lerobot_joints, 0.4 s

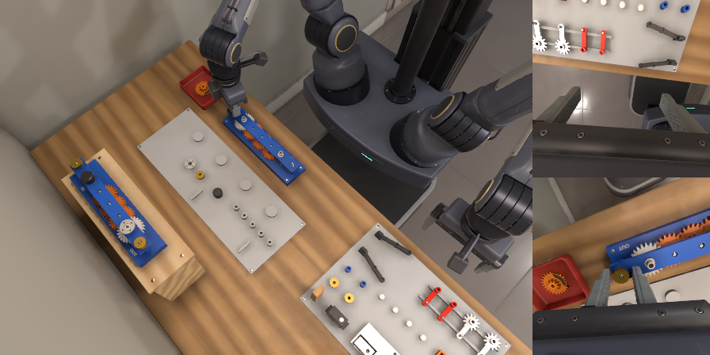R joints 9 9 14 110 -25 65 -146, 384 -242 68, 0 0 -100, 30 95 0, 30. L joints 11 -4 1 98 -20 83 -8, 342 354 170, 0 0 -100, 0 -100 0, 110. Torso joints 380. Base. Camera 723 279 990, -26 -32 -91, -71 70 -4
{"right_j1.pos": 8.8, "right_j2.pos": 8.8, "right_j3.pos": 14.4, "right_j4.pos": 110.3, "right_j5.pos": -24.7, "right_j6.pos": 65.1, "right_j7.pos": -145.5, "right_grip.pos": 27, "left_j1.pos": 10.9, "left_j2.pos": -4.4, "left_j3.pos": 1.3, "left_j4.pos": 98.0, "left_j5.pos": -19.8, "left_j6.pos": 83.4, "left_j7.pos": -7.8, "left_grip.pos": 100, "t1.pos": 380.1, "forward.pos": 0.0, "left.pos": 0.0, "turn_left.pos": 0.0}

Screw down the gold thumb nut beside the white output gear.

{"right_j1.pos": 8.5, "right_j2.pos": 8.8, "right_j3.pos": 14.1, "right_j4.pos": 110.3, "right_j5.pos": -24.7, "right_j6.pos": 65.1, "right_j7.pos": -142.5, "right_grip.pos": 15, "left_j1.pos": 10.9, "left_j2.pos": -4.4, "left_j3.pos": 1.3, "left_j4.pos": 98.0, "left_j5.pos": -19.8, "left_j6.pos": 83.4, "left_j7.pos": -7.8, "left_grip.pos": 100, "t1.pos": 380.1, "forward.pos": 0.0, "left.pos": 0.0, "turn_left.pos": 0.0}
